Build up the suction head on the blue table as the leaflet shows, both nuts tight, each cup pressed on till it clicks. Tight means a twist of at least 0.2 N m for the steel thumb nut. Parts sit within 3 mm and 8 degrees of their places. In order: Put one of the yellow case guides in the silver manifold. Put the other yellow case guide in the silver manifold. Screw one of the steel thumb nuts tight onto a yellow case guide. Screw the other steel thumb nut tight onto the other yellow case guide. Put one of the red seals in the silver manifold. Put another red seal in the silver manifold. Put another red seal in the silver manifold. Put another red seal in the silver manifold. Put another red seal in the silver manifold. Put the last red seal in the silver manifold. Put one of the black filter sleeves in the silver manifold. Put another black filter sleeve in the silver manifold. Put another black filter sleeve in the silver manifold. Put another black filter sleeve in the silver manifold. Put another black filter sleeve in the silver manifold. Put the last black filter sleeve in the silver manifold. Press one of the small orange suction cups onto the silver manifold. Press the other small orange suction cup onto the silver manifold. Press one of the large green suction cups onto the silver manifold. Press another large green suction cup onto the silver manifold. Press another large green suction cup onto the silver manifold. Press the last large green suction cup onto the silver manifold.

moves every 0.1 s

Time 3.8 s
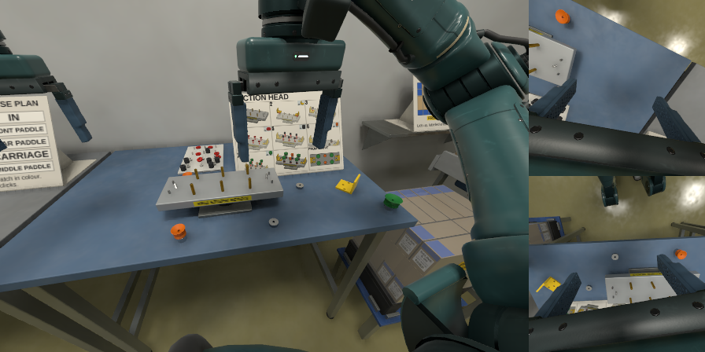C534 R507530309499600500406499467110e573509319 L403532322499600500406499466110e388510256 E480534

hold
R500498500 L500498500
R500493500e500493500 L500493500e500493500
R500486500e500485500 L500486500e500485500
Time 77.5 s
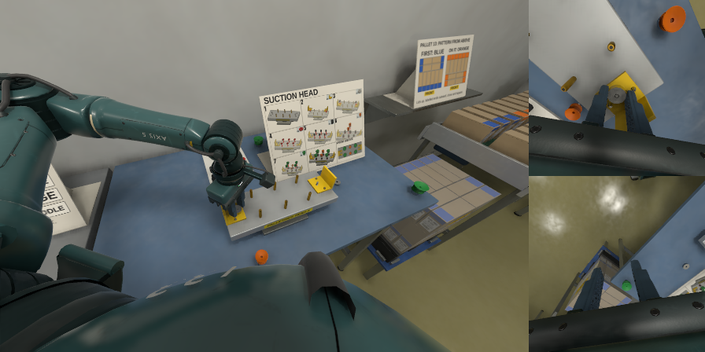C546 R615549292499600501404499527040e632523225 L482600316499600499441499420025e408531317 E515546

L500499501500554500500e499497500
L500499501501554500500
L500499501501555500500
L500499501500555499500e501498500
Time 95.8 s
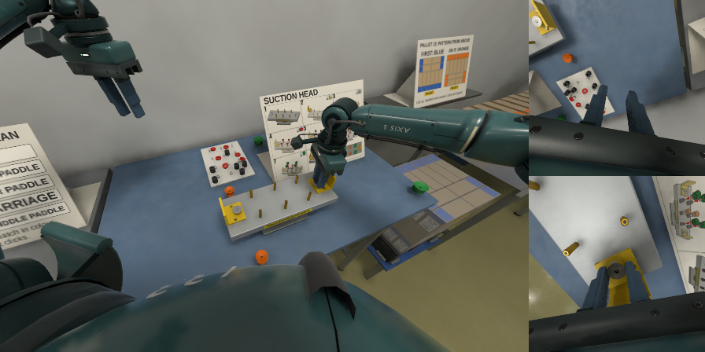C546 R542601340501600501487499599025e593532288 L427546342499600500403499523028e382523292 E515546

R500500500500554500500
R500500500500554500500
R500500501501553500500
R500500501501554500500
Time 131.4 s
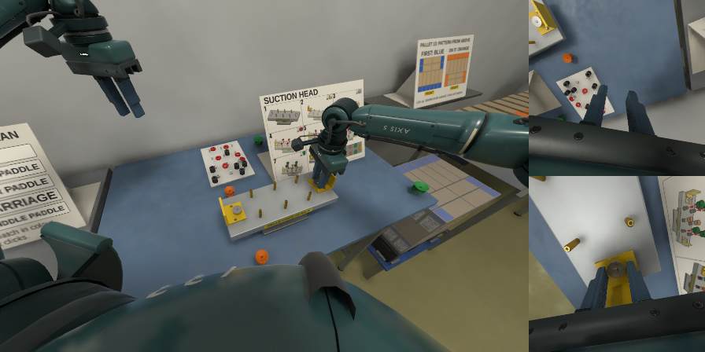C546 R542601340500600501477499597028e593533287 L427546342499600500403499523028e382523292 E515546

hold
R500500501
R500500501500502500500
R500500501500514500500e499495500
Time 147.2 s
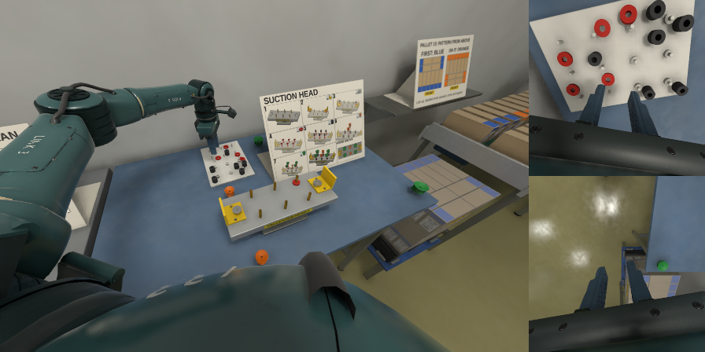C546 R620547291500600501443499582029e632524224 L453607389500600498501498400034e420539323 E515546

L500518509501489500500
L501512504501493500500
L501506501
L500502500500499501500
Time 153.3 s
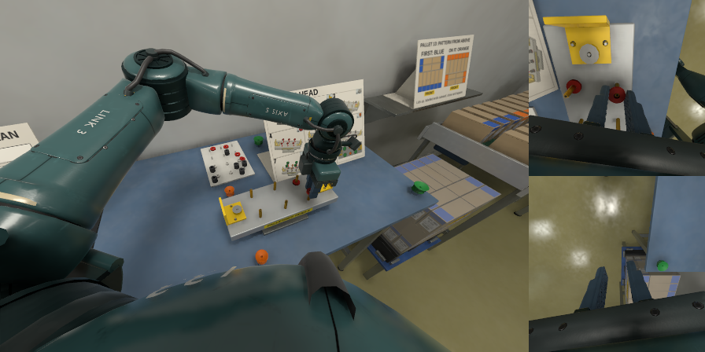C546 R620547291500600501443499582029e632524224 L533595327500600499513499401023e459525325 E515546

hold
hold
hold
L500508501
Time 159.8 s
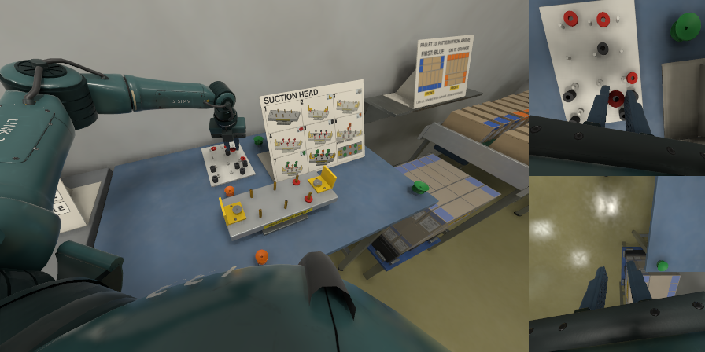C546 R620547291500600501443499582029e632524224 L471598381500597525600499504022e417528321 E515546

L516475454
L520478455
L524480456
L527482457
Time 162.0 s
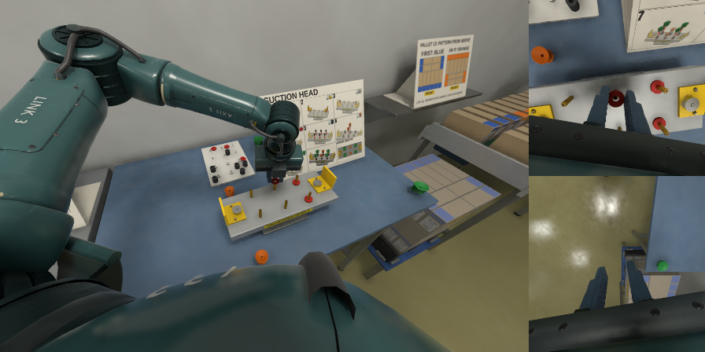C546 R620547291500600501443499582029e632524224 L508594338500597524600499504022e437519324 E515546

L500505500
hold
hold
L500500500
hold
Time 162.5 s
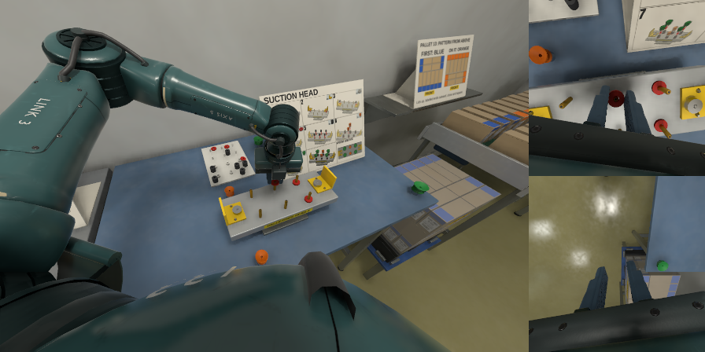C546 R620547291500600501443499582029e632524224 L508595338500597524600499504022e437520325 E515546

L500502500
L500509500
L500516500
L500516501
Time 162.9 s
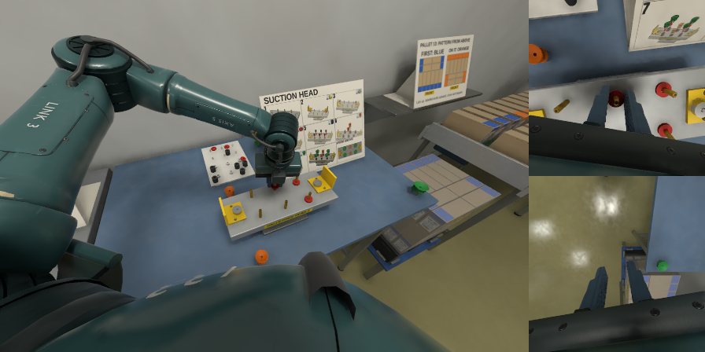C546 R620547291500600501443499582029e632524224 L508600338500597524600499504022e437522325 E515546

L500512500
L500507500
L500504500500500500515
L500502500500500500510
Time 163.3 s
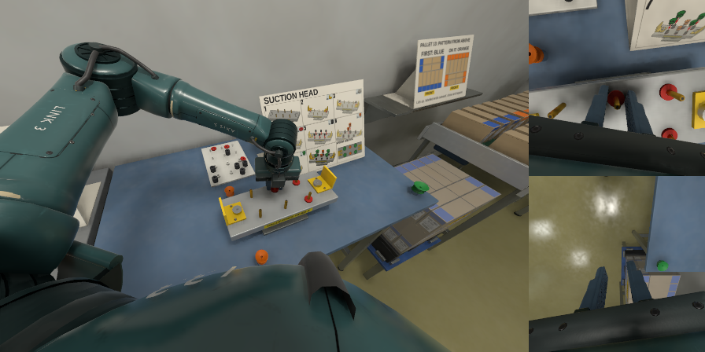C546 R620547291500600501443499582029e632524224 L508603338500597524600499504025e438523326 E515546

hold
hold
hold
hold
L500491498e500490498
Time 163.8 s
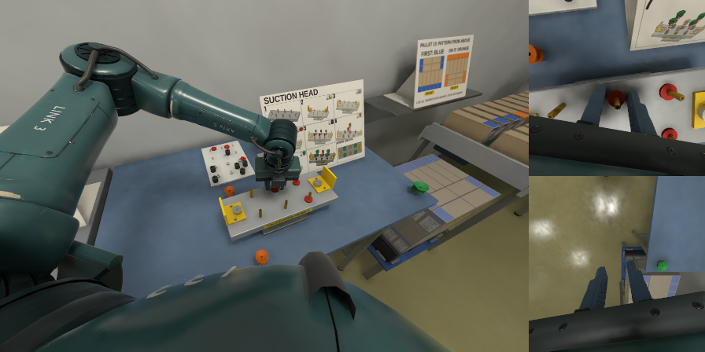C546 R620547291500600501443499582029e632524224 L508603338500597524600499504032e438524326 E515546

L500480495e498486497
L500470493500501500500e494484496
L497466495501503499500e489482494
L487470508501506498500
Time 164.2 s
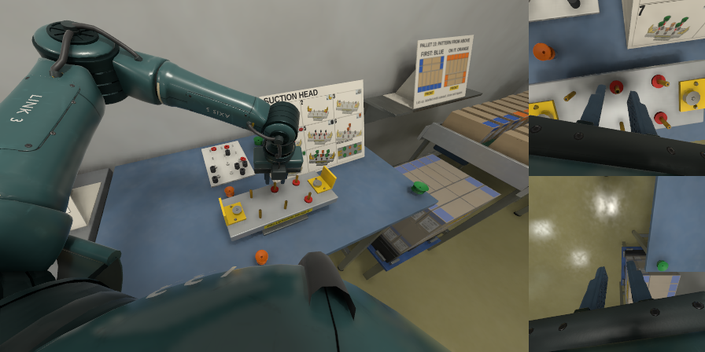C546 R620547291500600501443499582029e632524224 L507591336501597525600498502032e435517324 E515546

L476479522501509499505
L469489533502511498500
L466497538503512498500
L466502540503512498497
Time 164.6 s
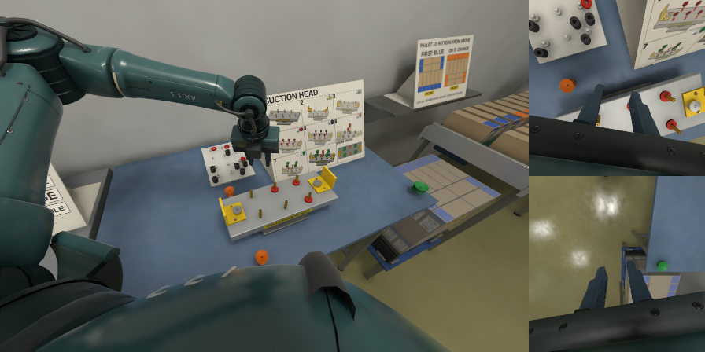C546 R620547291500600501443499582029e632524224 L495585349508596527599496486037e419517320 E515546

L467505541503512498500
L466508542504512498500
L466510541505512498500e478511490
L467511541505512498500
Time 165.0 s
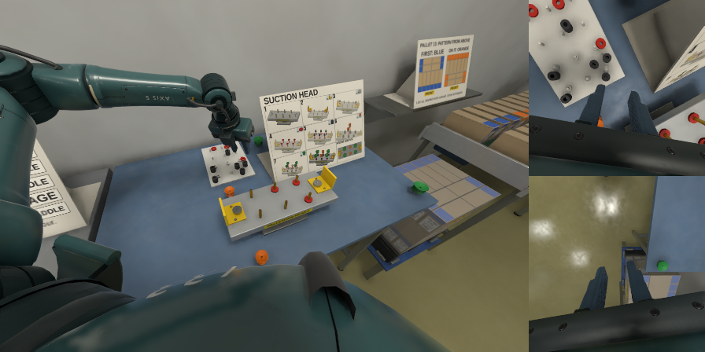C546 R620547291500600501443499582029e632524224 L480589367516594530594494468034e406523315 E515546

L468511541505512499500
L468514541505512499500
L470516542505512498500
L471517541505512498500
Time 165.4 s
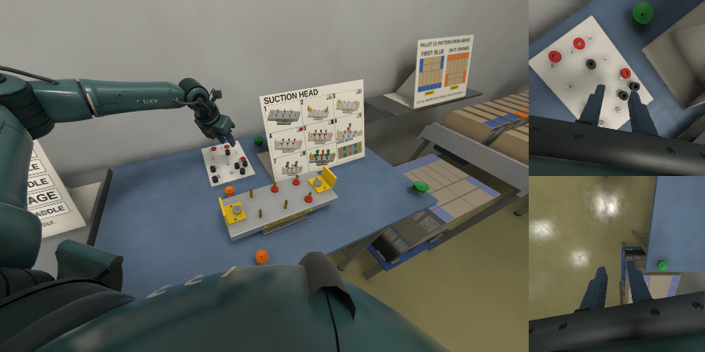C546 R620547291500600501443499582029e632524224 L466594385525591532587494451034e402530314 E515546

L473519541506512499500
L477521540507512499500
L481523538506511499500
L489522529505508499500
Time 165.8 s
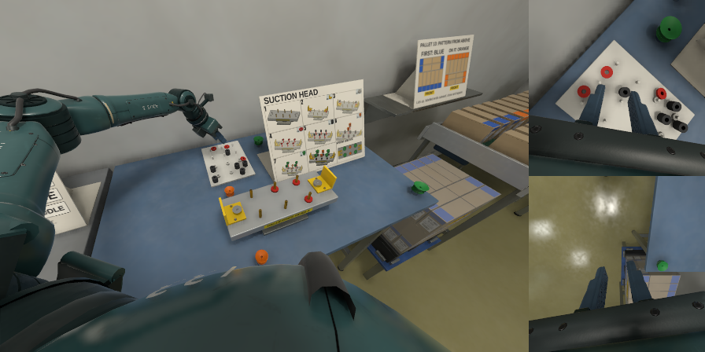C546 R620547291500600501443499582029e632524224 L456602401531588535578497437034e407539317 E515546

L497518518504505500500
L501510508502503500500
hold
hold
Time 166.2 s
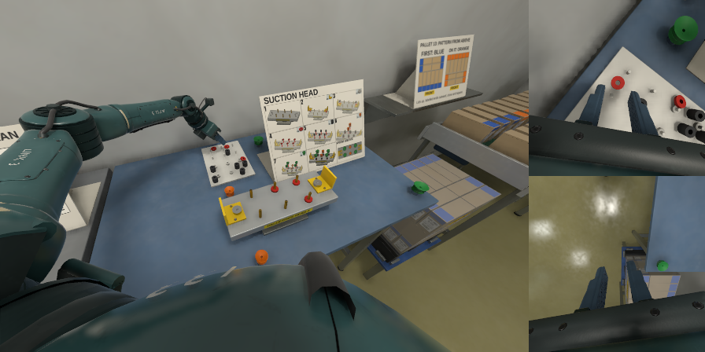C546 R620547291500600501443499582029e632524224 L454608408534587536573499432034e411544319 E515546

L501500500
L502502501
L507510505
L511519509
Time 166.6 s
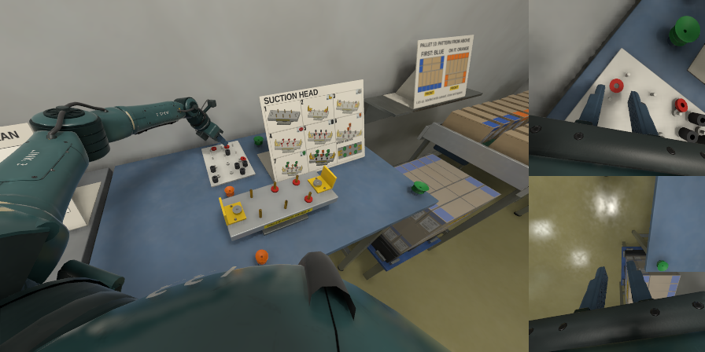C546 R620547291500600501443499582029e632524224 L456610409534587536573499432034e413545320 E515546

L510520509
L508517507
L504510505
L501504502
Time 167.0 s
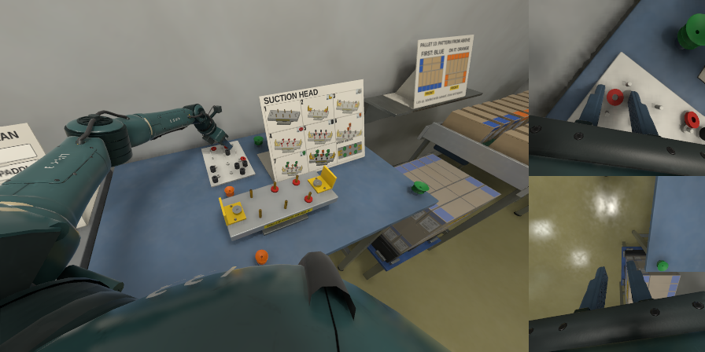C546 R620547291500600501443499582029e632524224 L459617412534587536573499432034e420550322 E515546

hold
L500501500500500500466
hold
hold
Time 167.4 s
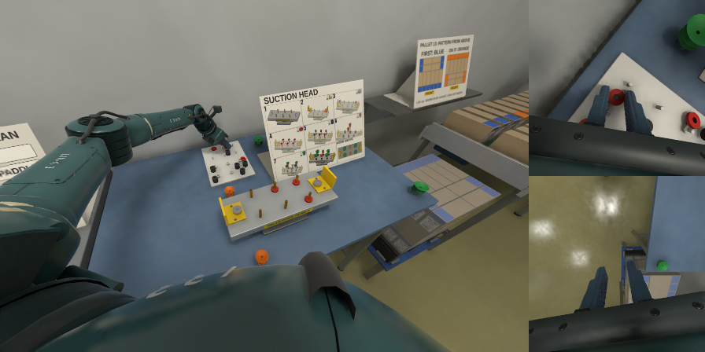C546 R620547291500600501443499582029e632524224 L459617412534587536573499432023e421550322 E515546

hold
hold
hold
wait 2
L500491500
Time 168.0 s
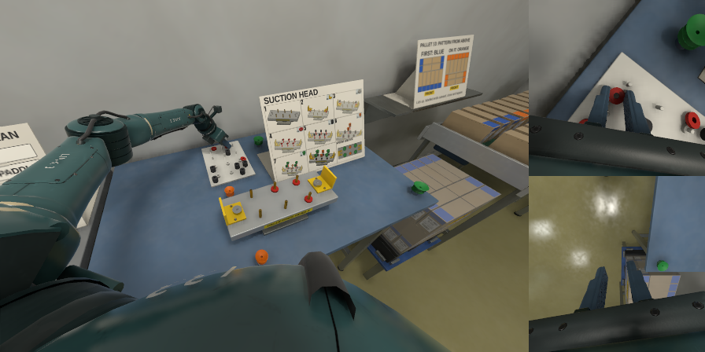C546 R620547291500600501443499582029e632524224 L459617412534587536573499432021e421550322 E515546

L501480499500499500500
L503466494500497500500
L508459486499495500500
Re500500500 L513460477499494501500e478465491
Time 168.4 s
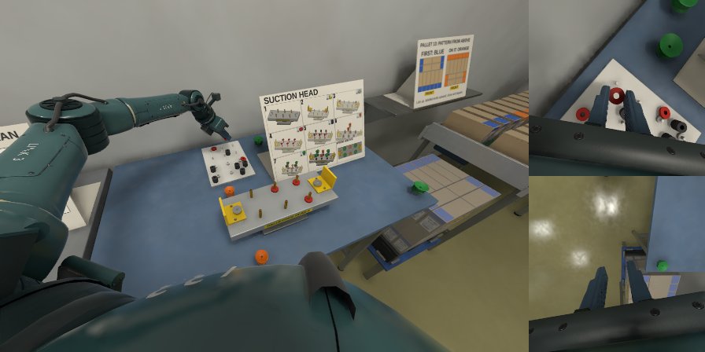C546 R620547291500600501443499582029e632524224 L462602408532587538577499436021e414541321 E515546

L519465469499494501500
L522471463499493500500
L524476460499493500500
L526481458499494500500
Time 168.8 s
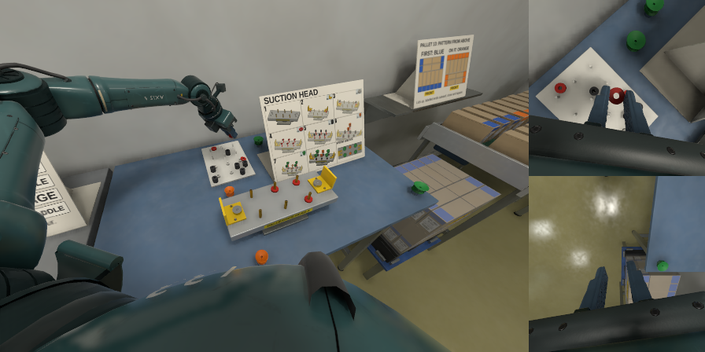C546 R620547291500600501443499582029e632524224 L471590391527587540583500444021e406529316 E515546

L527484458499494500500
L527487457499493500500
L527489457499493500500
L528491456500494500500
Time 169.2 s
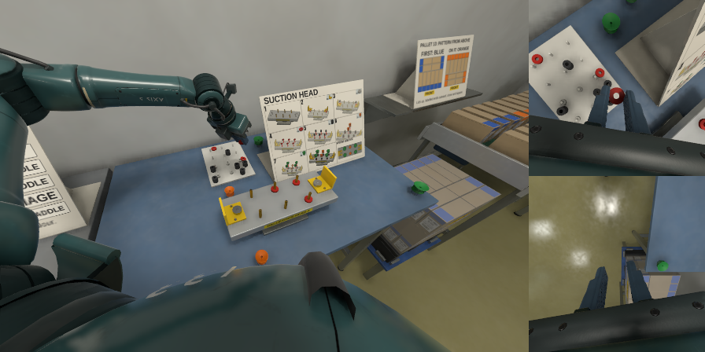C546 R620547291500600501443499582029e632524224 L483584372523587542588499453021e405523314 E515546

L529494457500494500500e512487504
L529496456499493500500e518486507
L529497456499493500500e522489509
L528498456500494500500e524489509
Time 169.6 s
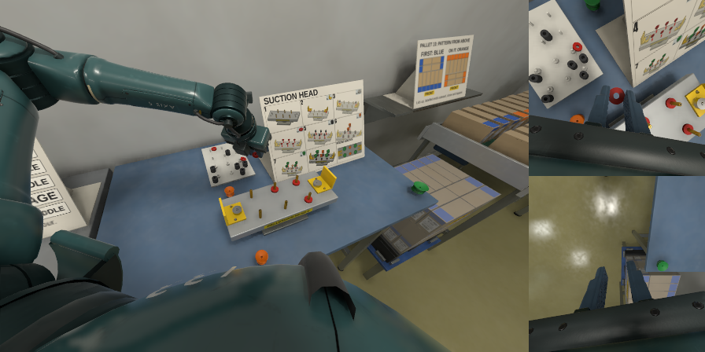C546 R620547291500600501443499582029e632524224 L496583352519588545592499462021e412517317 E515546

L528499456500494500500
L528501456500493500500
L528504455500493499500
L528508456500494499500
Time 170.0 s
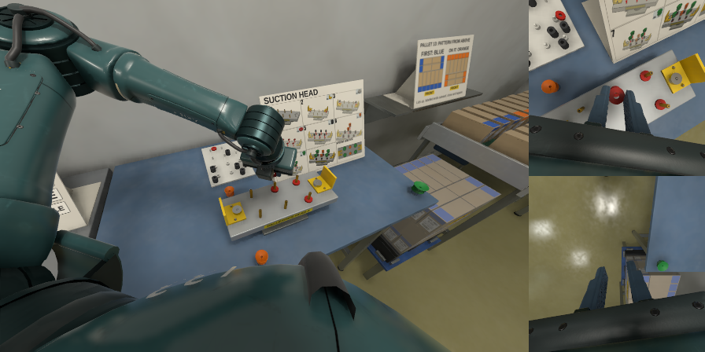C546 R620547291500600501443499582029e632524224 L508583333515587547596499471021e428514321 E515546

L526511459500494500500e549498508
L519515470500495500500e542502505
L512518482500497500500e528508504
L505516492500498499500e516509502
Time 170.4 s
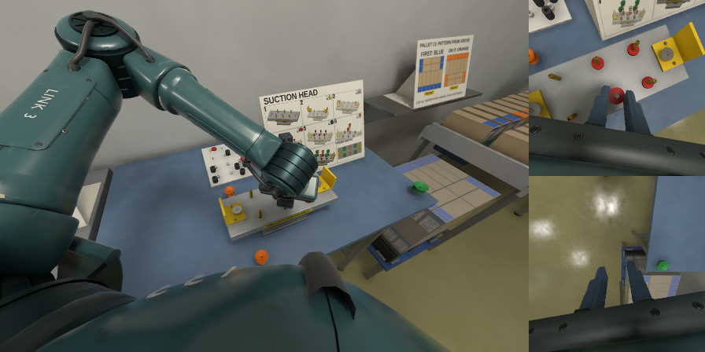C546 R620547291500600501443499582029e632524224 L515590322512587548597500477021e445515324 E515546

L501511498
hold
L500501500
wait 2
L499500499
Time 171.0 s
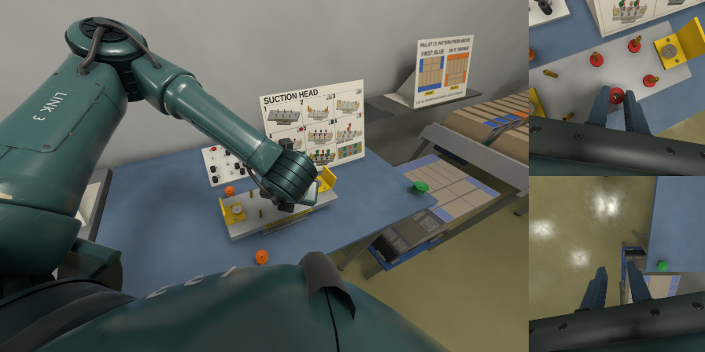C546 R620547291500600501443499582029e632524224 L515592321512587548597499478021e447517324 E515546

L498501498
L498501498
L499502499
L500503500
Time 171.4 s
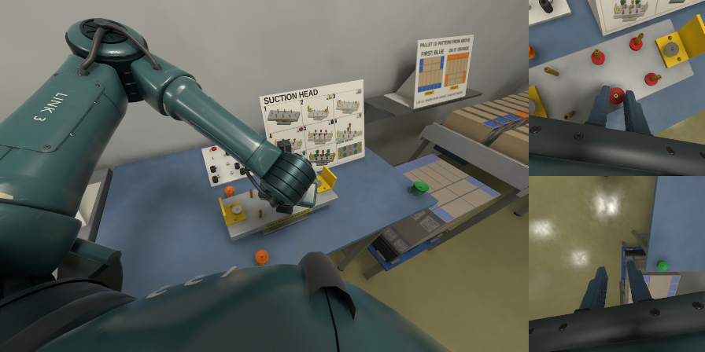C546 R620547291500600501443499582029e632524224 L515593320512587548597499478021e446517325 E515546

L500504500
L500505500
L500505500
L500503500
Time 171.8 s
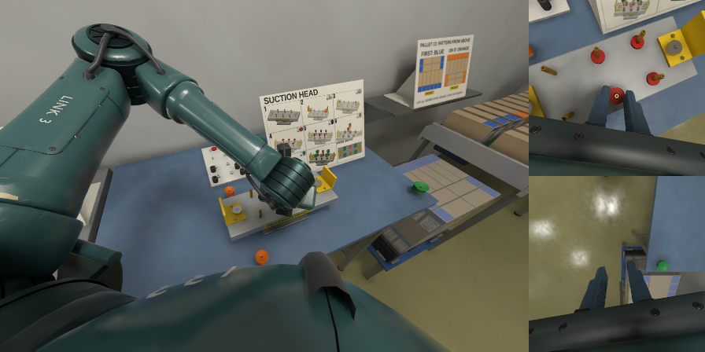C546 R620547291500600501443499582029e632524224 L515595320512587548598499478021e447518325 E515546

hold
hold
L500509500
L500516500
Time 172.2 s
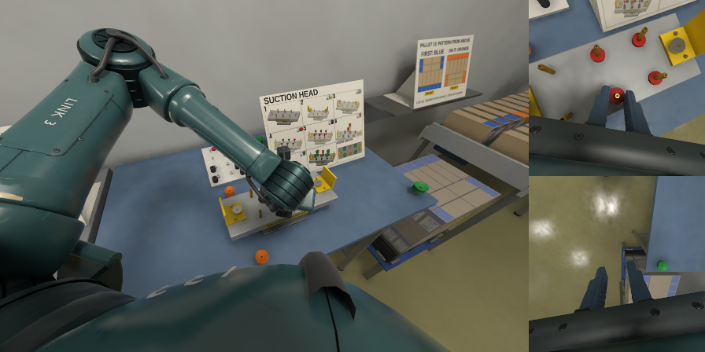C546 R620547291500600501443499582029e632524224 L515598320512587548598499478021e447520325 E515546

L500516500
L500513499
L500508499
L500503500500500501515
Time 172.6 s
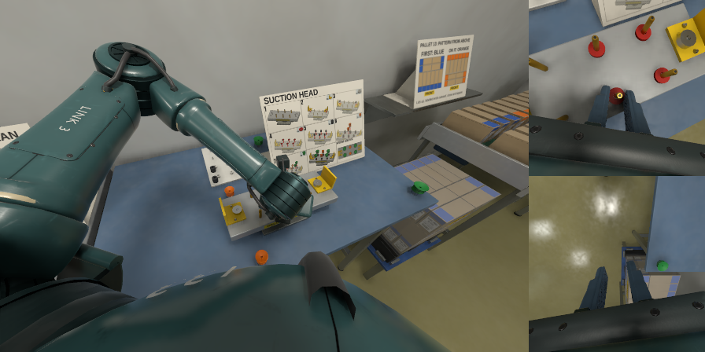C546 R620547291500600501443499582029e632524224 L515602320512587549597499478021e449524326 E515546

L500501500500500501511
L500501501500500500500
hold
hold
hold
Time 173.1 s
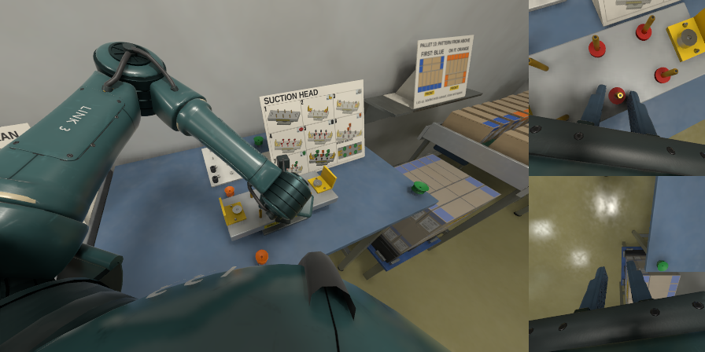C546 R620547291500600501443499582029e632524224 L515602320512587549597499478032e449523326 E515546

L499493496
L498484491e500487497
L497474486
L493468485500499500500
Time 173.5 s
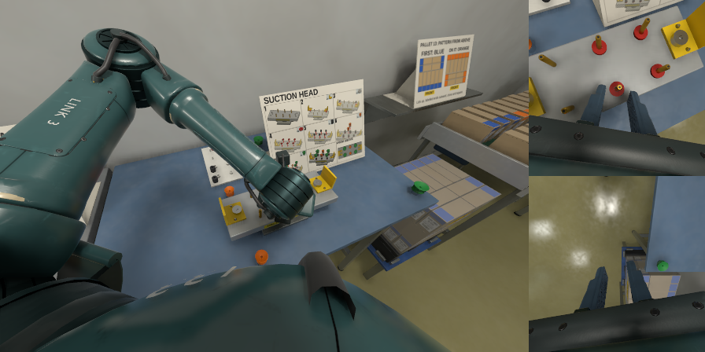C546 R620547291500600501443499582029e632524224 L514595316512587549597499478032e448519325 E515546

L484470497500497500500
L475477513499497500505
L468486527499496500500
L465494535500496500500e449499491
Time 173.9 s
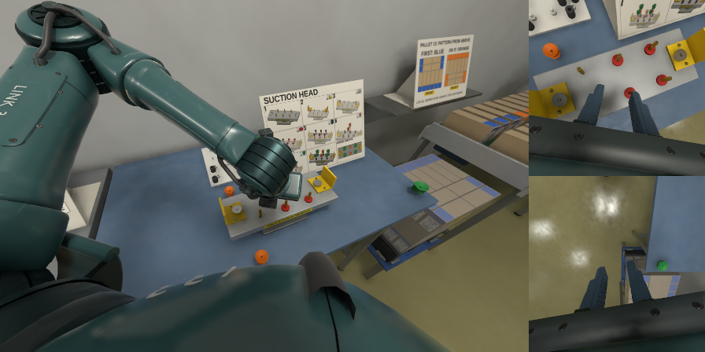C546 R620547291500600501443499582029e632524224 L506585319510587548598499481037e434514323 E515546

L465499539500496501497e452502489
L465502541500495501500e456507488
L466505542500495500500e461509487
L466507542500496500500e467511487
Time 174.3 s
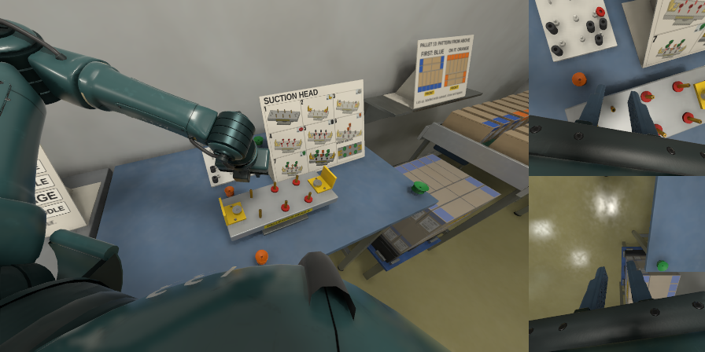C546 R620547291500600501443499582029e632524224 L488586339506587549599499489034e414516317 E515546

L467508543500496500500e472512488
L468509543500495500500e479510490
L468511542500495500500e482509491
L469511542501496500500
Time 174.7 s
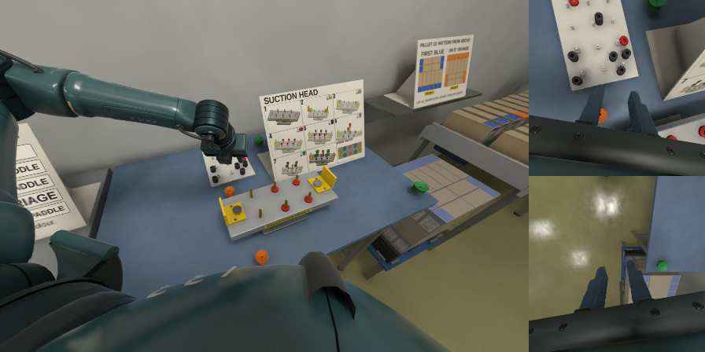C546 R620547291500600501443499582029e632524224 L474590358503587548600499496034e403521313 E515546

L470511542501496500500
L470511543500495500500
L470513542500495500500
L471514542501496500500e502507503
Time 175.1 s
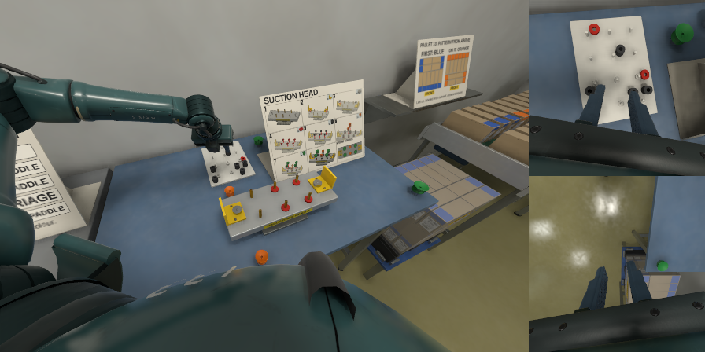C546 R620547291500600501443499582029e632524224 L461595376500587548600499503034e400525312 E515546

L471516542501496500500e505507505
L472518542501496500500e509510508
L475520541501496500500e513511510
L478520538501496500500
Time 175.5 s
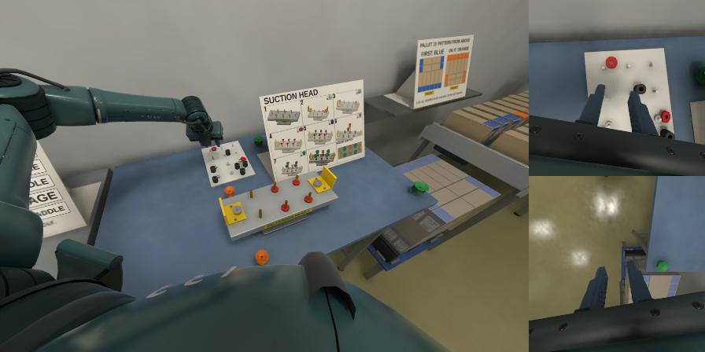C546 R620547291500600501443499582029e632524224 L448603395497587549600499509034e404529315 E515546

L485518529501497500500
L492515518501498500500
L499508508
L501503503500499500500
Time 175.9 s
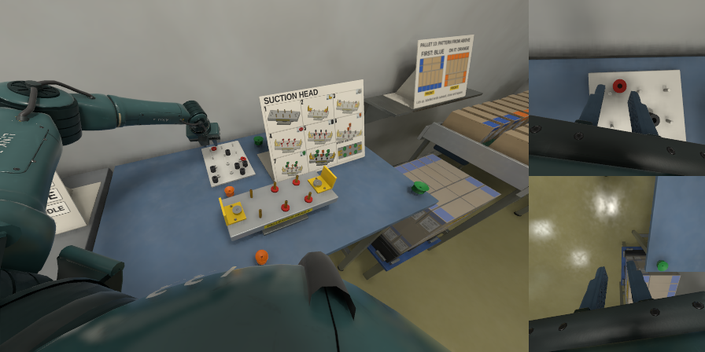C546 R620547291500600501443499582029e632524224 L443610404495587549599499512034e409534318 E515546

hold
hold
L502500500
L503501502
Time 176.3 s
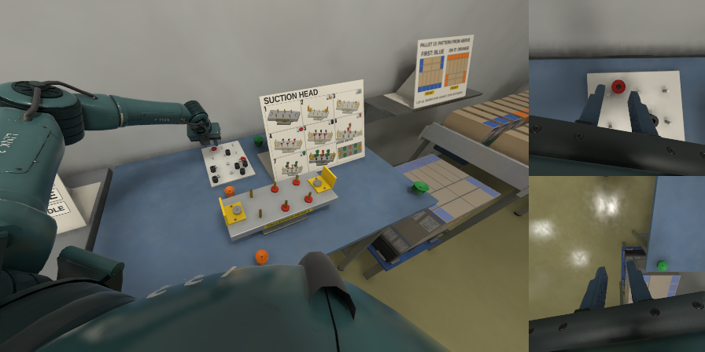C546 R620547291500600501443499582029e632524224 L444610404494587549599499513034e410534318 E515546

L502509507
L500517510
L499518510
L499514508
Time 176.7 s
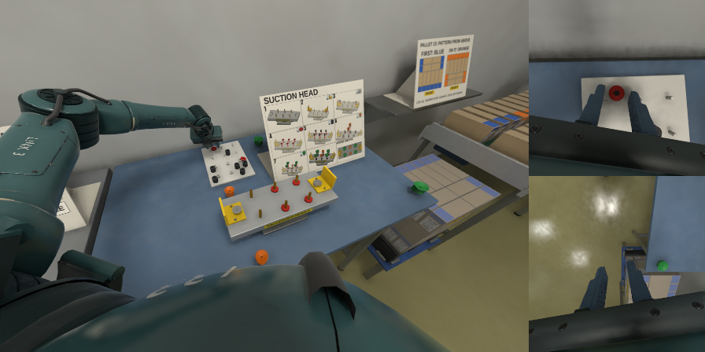C546 R620547291500600501443499582029e632524224 L444616408494587549599499513034e414538320 E515546

L500508504
L500503502
hold
hold
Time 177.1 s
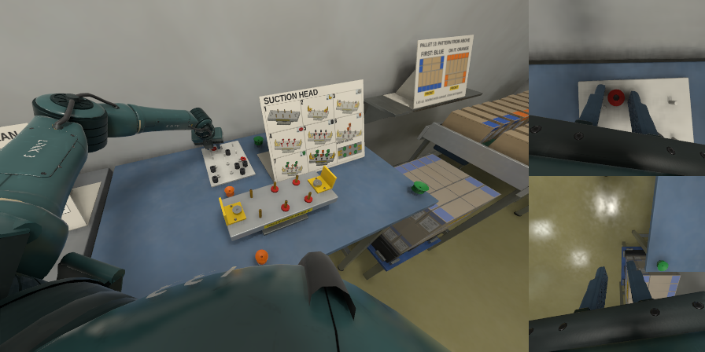C546 R620547291500600501443499582029e632524224 L444618409494587549599499513034e415540321 E515546

L500501500500500500466
hold
hold
hold
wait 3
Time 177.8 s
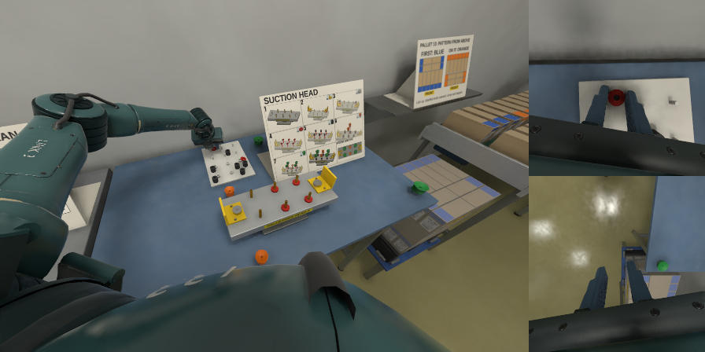C546 R620547291500600501443499582029e632524224 L444618409494587549599499513023e415540321 E515546

hold
hold
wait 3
L501490500
L502478499500498500500
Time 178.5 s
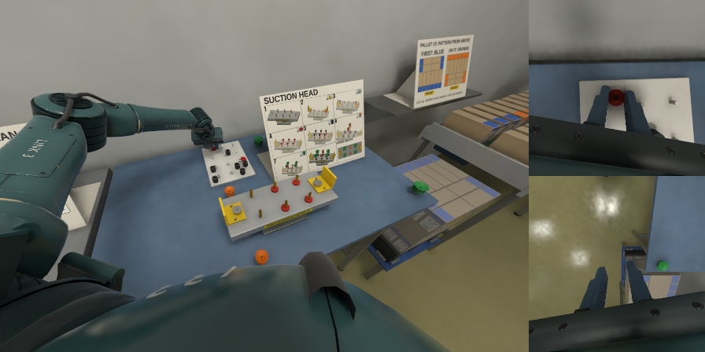C546 R620547291500600501443499582029e632524224 L444616409494587549599499513023e415539321 E515546

L504466492499494500500
L509459483498491499500
L514459473498489499500
L519464465498488500500e496473495
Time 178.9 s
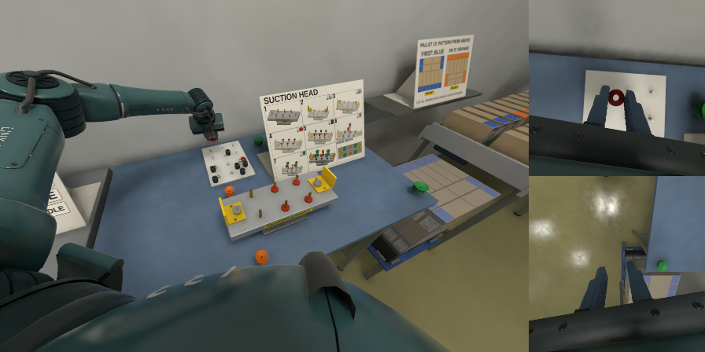C546 R620547291500600501443499582029e632524224 L447602404491588547597498522023e411529319 E515546

L523471459498487500500
L526476456498488500500
L527481455499488500500
L528485454499488500500
